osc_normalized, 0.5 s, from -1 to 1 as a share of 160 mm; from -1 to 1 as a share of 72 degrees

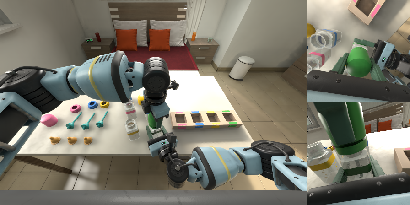R 450 0 54, 91 37 -17, 37 -93 0, 51. L 437 -5 139, 0 0 -100, -91 -41 0, 55. Base. Head 0 49. Camera 198 0 511, 66 0 -75, 0 -100 0

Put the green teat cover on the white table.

[0.000, 0.000, 0.000, 0.000, 0.000, 0.000, 0.27, 0.001, 0.000, 0.076, 0.000, 0.000, 0.000, 0.21, 0.000, 0.000, 0.000, 0.000, 0.000]
